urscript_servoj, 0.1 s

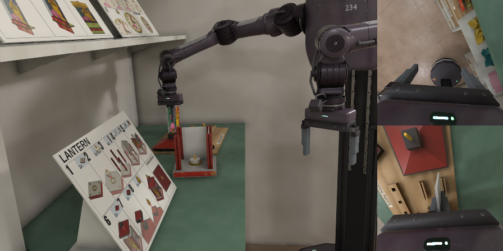R joints 33 85 -57 50 -69 12 -153, 292 -723 98, 0 0 -100, 47 -88 0, 2. L joints 84 33 -93 89 -83 -5 145, 503 144 160, 0 0 -100, 0 -100 0, 110. Torso joints 829. Base. Camera 1336 541 479, -65 -72 -25, -73 68 -7
servoj([0.5754, 1.4847, -0.9944, 0.8657, -1.1975, 0.2049, -2.6635]) # right
rq_move(249) # right
servoj([1.4625, 0.5840, -1.6287, 1.5531, -1.4491, -0.0881, 2.5374]) # left
rq_move(0) # left
set_torso([0.829])
set_base([0.000, 0.000, 0.0000])

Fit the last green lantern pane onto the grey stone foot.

servoj([0.4729, 1.6409, -1.0181, 1.2003, -1.0730, 0.2472, -2.3254]) # right
rq_move(254) # right
servoj([1.4623, 0.5833, -1.6289, 1.5522, -1.4488, -0.0881, 2.5369]) # left
set_base([0.000, 0.000, 0.0004])
